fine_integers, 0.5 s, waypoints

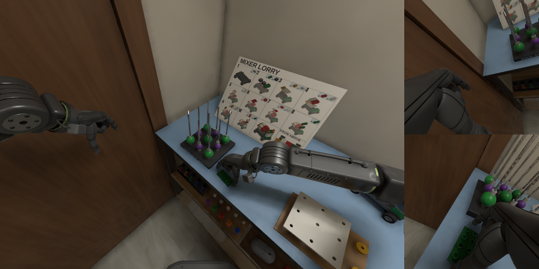R 414 -85 22, -16 21 -97, 80 60 0, 50, tips 13 -4 105, 13 82 105, 5 37 62, -8 34 55, -18 33 50. L 430 269 200, -1 0 -100, -98 18 0, 52, tips 12 5 104, 12 -84 105, 5 -36 62, -8 -34 56, -18 -33 50. Base. Head 0 46. Camera 134 0 522, 70 0 -72, 0 -100 0
41358,-8487,2202,-12927,-25967,-1690,5039,1251,-361,10463,1251,8207,10527,514,3669,6221,-827,3359,5543,-1810,3288,5006,43011,26940,20041,20128,-24049,-25,5232,1243,486,10427,1199,-8381,10511,537,-3631,6216,-803,-3368,5554,-1798,-3302,4965,0,0,0,-9,7990

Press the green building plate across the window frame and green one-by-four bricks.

41343,-8491,836,-12943,-25979,-1706,5042,1264,-234,10359,1255,7959,10277,487,3663,6251,-832,3360,5555,-1777,3289,5068,43017,26933,20036,20129,-24051,-42,5288,1245,494,10425,1192,-8452,10542,537,-3631,6225,-806,-3361,5555,-1783,-3304,4971,-2,1,4,-16,7993
